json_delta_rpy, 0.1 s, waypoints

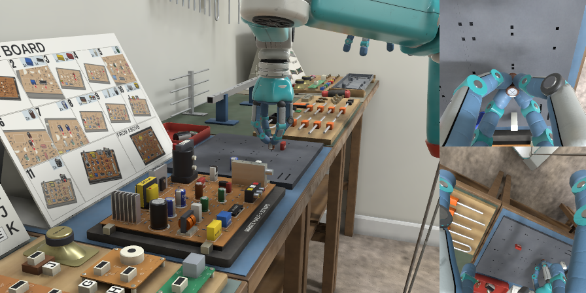R 286 49 210, 0 0 -100, 0 100 0, 126, tips 0 -73 123, 72 0 123, 0 72 123, -72 0 123. L 392 297 40, 0 0 -100, -48 -88 0, 7, tips 0 10 123, 10 0 123, 0 -10 123, -10 0 123. Base. Camera -154 1114 296, 62 -74 -27, -77 -64 0

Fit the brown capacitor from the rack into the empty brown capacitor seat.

{"right": {"position": {"x": 0.1, "y": 0.0, "z": 0.4}, "rotation": {"roll": 0.0, "pitch": -0.1, "yaw": 0.0}}, "left": {"position": {"x": 1.2, "y": 14.1, "z": 20.0}, "grip": 0.00, "thumb": {"thumb_x": 0.0, "thumb_y": -12.6, "thumb_z": -7.6}, "index": {"index_x": -19.7, "index_y": 0.0, "index_z": -12.4}, "middle": {"middle_x": 0.0, "middle_y": 18.6, "middle_z": -11.8}, "ring": {"ring_x": 19.1, "ring_y": 0.0, "ring_z": -12.3}}}
